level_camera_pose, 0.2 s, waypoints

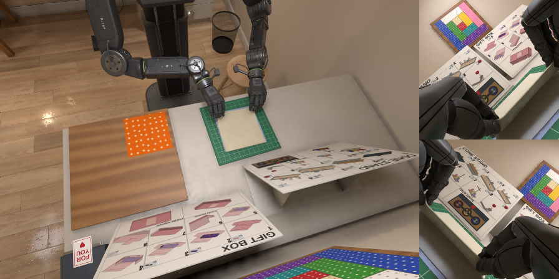R 93 739 434, 29 82 -50, 41 -58 -70, 0, tips 14 33 106, 19 41 105, 2 38 105, -10 38 102, -23 39 92. L 215 738 467, 1 82 -58, 0 58 82, 0, tips 12 -33 105, 16 -41 105, 3 -43 107, -11 -39 102, -23 -40 92. Base. Camera 1633, 6 91 40, 100 -6 0
R523685358529582450541442430000t500500500i500500500m500500500r500500500l500500500 L554684367501582442500558582000t500500500i500500500m500500500r500500500l500500500 B500500500

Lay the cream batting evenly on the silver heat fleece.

R523687359529582450541442429000t500517494i497492497m501496498 L554686368500582442500558582000t502483494i501510497m500507497l500499500
